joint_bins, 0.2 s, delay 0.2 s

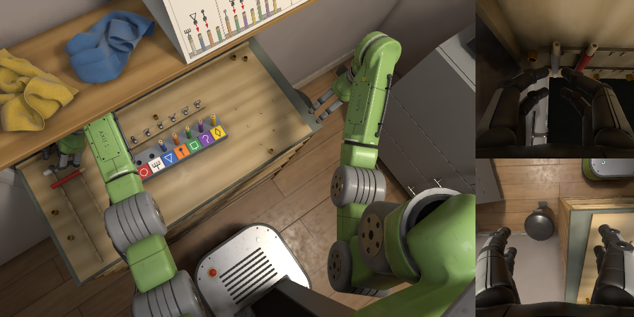R joints 42 -19 91 41 119 150 -13, 389 -471 75, 0 0 -100, 0 100 0, 126, tips 18 -74 147, 18 74 147, -18 74 147, -18 -74 147. L joints -8 44 27 19 -3 -118 45, 672 290 62, 0 68 -73, -100 0 0, 17, tips 19 16 146, 18 -17 146, -18 -17 147, -18 17 147. Torso joints 650. Base. Camera 251 58 894, 18 -21 -96, -56 -83 8

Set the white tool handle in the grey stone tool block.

128 128 128 128 128 128 128 255 128 128 128 128 128 128 128 128 128 128 128 128 128 127 126 128 126 132 127 35 128 128 128 128 128 128 128 128 128 128 128 128 128 128 128 128
